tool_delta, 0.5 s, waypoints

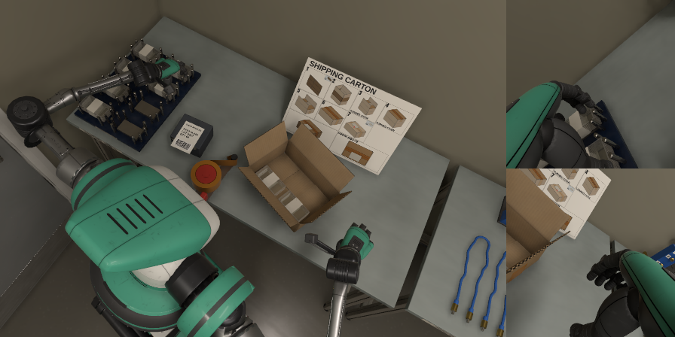R 348 1063 266, 9 99 11, 62 -14 77, 62, tips 15 8 125, 21 86 125, 4 86 126, -13 86 122, -27 88 109. L -190 1156 865, 8 99 13, -55 16 -82, 75, tips 15 -2 124, 24 -92 126, 6 -92 126, -10 -40 66, -21 -40 59. Base. Camera 2122, 7 91 42, 100 -8 0

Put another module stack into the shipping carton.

R500500500500500500501t500500500i500500500m500500500r500500500l500499500 L423505552506499492499t500500500i500500500m500500500r500500499l500500499 B500500500
